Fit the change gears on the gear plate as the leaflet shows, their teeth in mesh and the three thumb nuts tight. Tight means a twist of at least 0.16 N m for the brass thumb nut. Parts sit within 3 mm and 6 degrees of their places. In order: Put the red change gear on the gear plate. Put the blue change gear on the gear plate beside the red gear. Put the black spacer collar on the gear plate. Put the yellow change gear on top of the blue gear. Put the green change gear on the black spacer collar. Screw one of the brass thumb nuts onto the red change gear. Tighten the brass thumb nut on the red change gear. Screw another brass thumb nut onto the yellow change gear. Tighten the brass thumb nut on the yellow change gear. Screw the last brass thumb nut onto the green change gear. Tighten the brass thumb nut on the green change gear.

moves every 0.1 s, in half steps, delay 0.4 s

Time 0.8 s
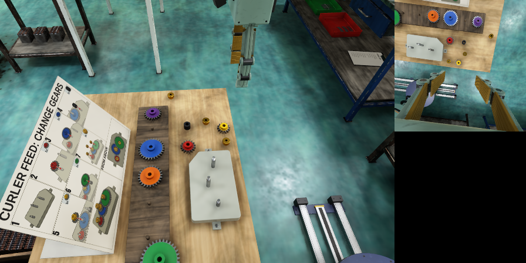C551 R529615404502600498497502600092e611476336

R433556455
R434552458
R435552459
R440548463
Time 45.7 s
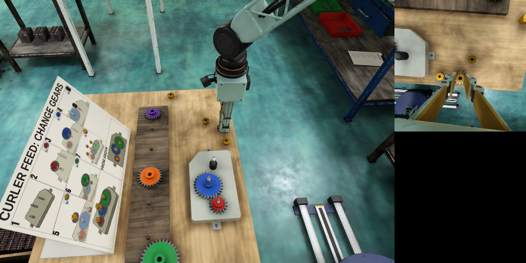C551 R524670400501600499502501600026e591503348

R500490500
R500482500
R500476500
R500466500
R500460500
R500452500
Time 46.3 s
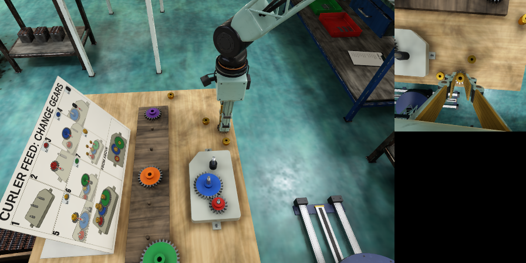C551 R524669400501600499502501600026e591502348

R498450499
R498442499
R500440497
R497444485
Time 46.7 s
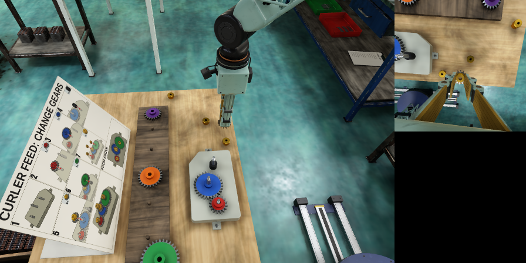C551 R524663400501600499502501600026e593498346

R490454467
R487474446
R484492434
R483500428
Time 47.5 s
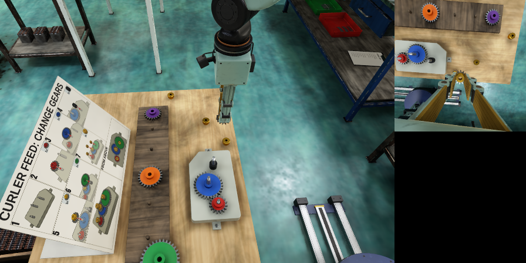C551 R521645390501600499502501600026e597487335

R482500430
R483500431
R484500434
R484498436
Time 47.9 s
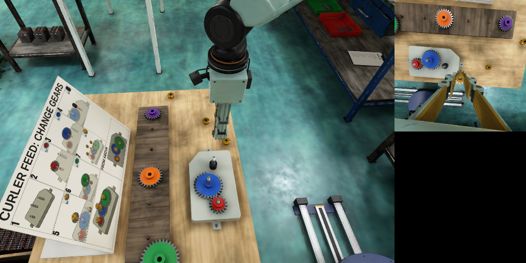C551 R517645372501600500502500600026e595484326

R485500442
R487500446
R487500449
R487500454
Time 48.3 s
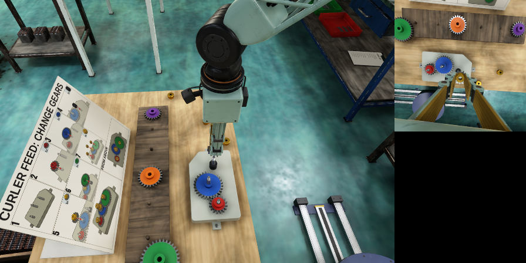C551 R513645357501600499502500600026e592482318

R490502461
R494510472
R498516483
R499516492
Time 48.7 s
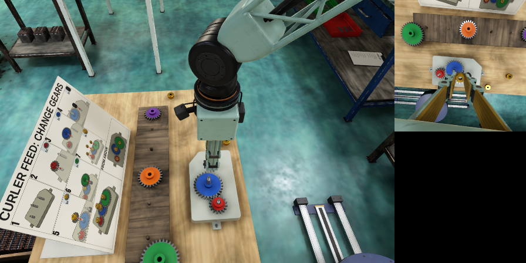C551 R510645347502600499502501600026e590480311

R498512496
R498508499
R500510500
R501510498
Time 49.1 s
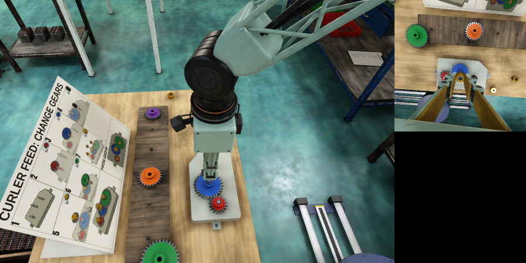C551 R508647340502600499502501600026e588481308

R500512500
R500512500
R500512500
R500508500
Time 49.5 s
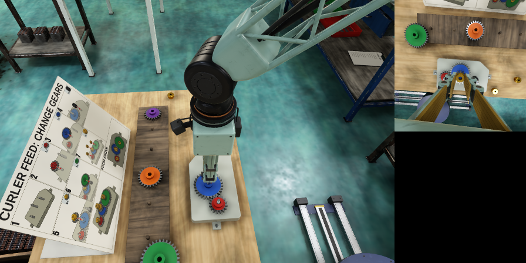C551 R508650340502600498502501600026e587482309

R500506500
hold
hold
hold
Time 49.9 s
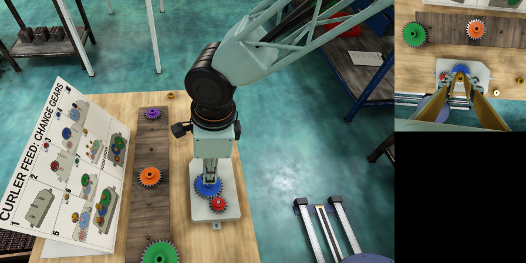C551 R508652340502600498502502600026e586484309

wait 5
R500500500
R500502500
hold
R500504500
R500504500
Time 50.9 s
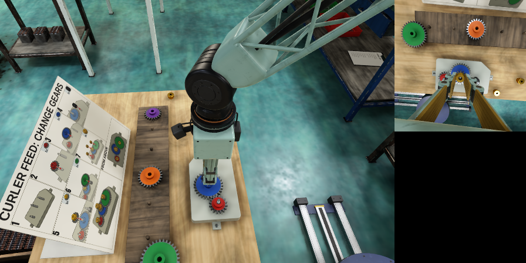C551 R508653340501600499502501600026e585484309

R500506500
R500506500
R500506500
R500508500
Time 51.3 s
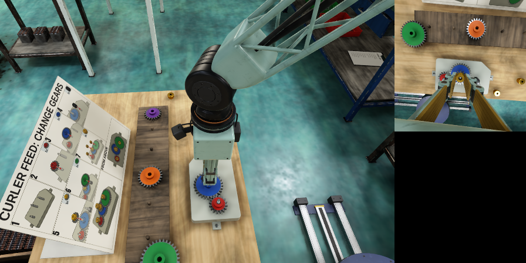C551 R508654340501600498502501600026e585484309

R500510500
R500512500
R500514500
R500512500
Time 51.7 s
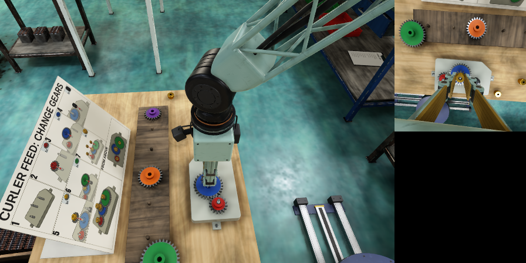C551 R508655340501600499502501600026e585485310

R500510500
R502506501
hold
hold
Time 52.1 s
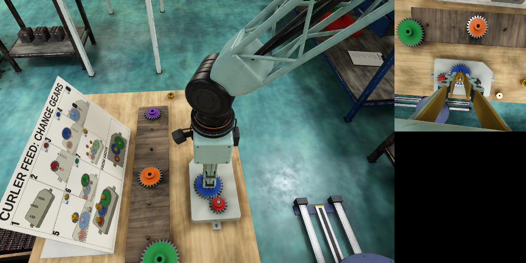C551 R508658340502600498502501600026e583487310

hold
hold
hold
hold
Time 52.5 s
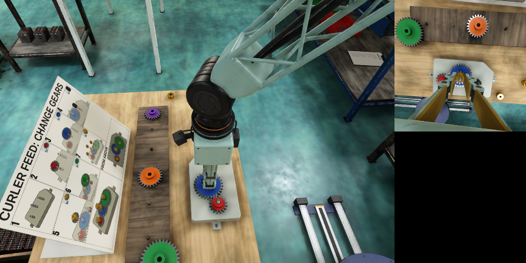C551 R508659340501600498502502600026e583487310

hold
R500500500500500500516
hold
hold
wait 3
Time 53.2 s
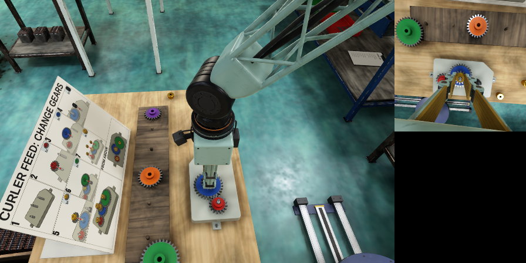C551 R508659340501600498502502600028e583487310

R500496500
R500490500
R500480500
R500474500
R500466497
R497460495
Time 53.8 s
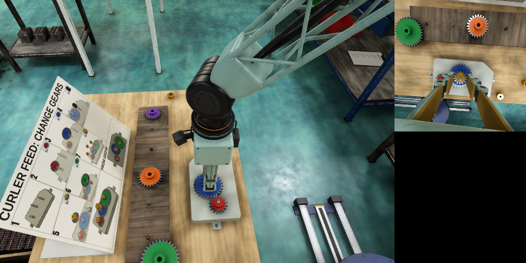C551 R508659340501600498502502600042e583487310

R488458483
R481466470
R473482456
R470494448
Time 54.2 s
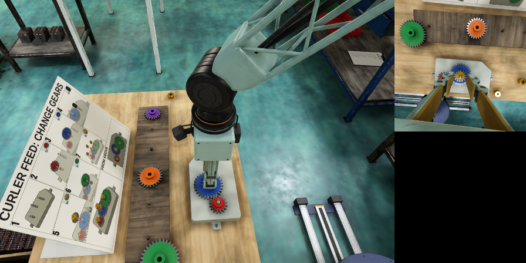C551 R508655340501600498502502600042e585484309

R463500440
R460500438
R461500436
R460502435
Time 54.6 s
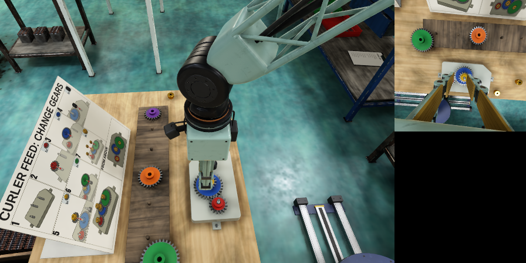C551 R504646334501600499502501600042e586481304

R460500435
R458500434
R459500432
R461502433
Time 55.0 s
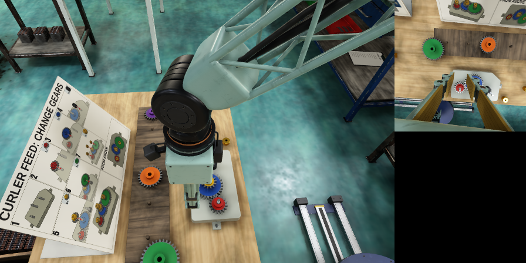C551 R496646321502600499502501600042e582484297

R460502435
R463504437
R466514443
R470526454
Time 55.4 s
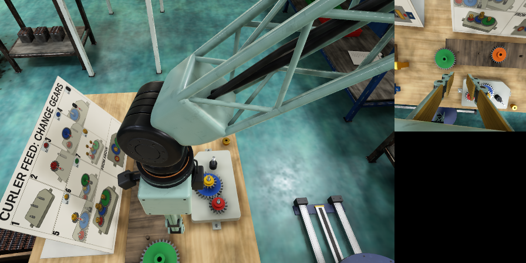C551 R487646306502600499502501600042e577487288

R482544471
R493550487
R497550498
R499544502
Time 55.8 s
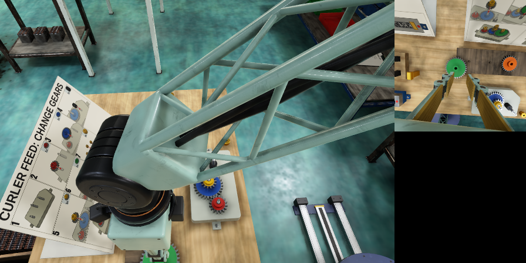C551 R479647293502600499502501600042e572491281

R502536501
R503528500
R500520500
R500514500
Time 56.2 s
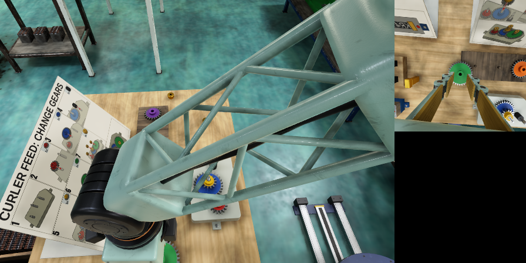C551 R476658289502600499502501600042e566498279

R500510500
R500510500
R500510500
R500510500
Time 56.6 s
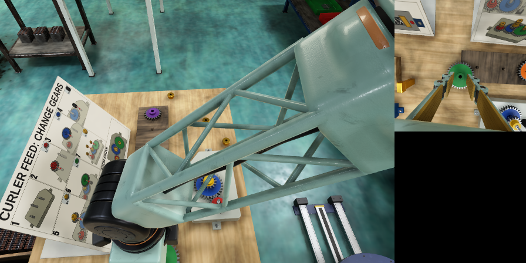C551 R476664289502600498502502600042e564501279

R498506499
R498504499
R500504500
hold
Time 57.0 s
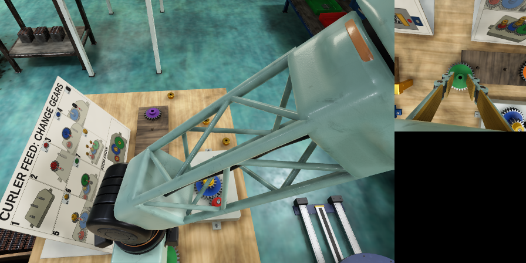C551 R476666289501600498502502600042e563502280

hold
R500500500
hold
hold
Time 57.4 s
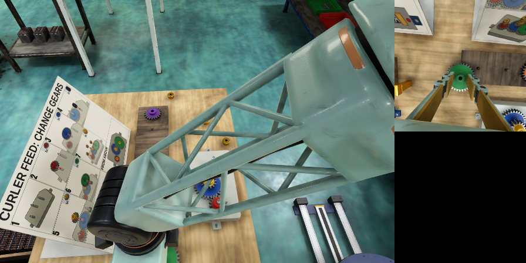C551 R476667289501600498502502600042e563503280

hold
hold
hold
hold
hold
R500500500500500500476
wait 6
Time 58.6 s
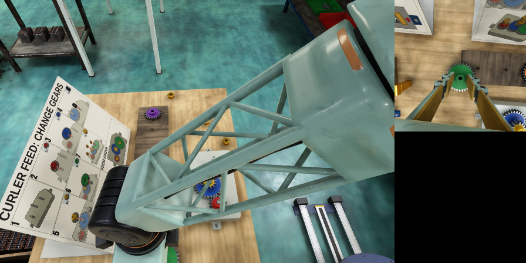C551 R476668289501600498502502600042e563503280

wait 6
R500496500
R500492500
R500482500
R500472500
R500466500
R500458500
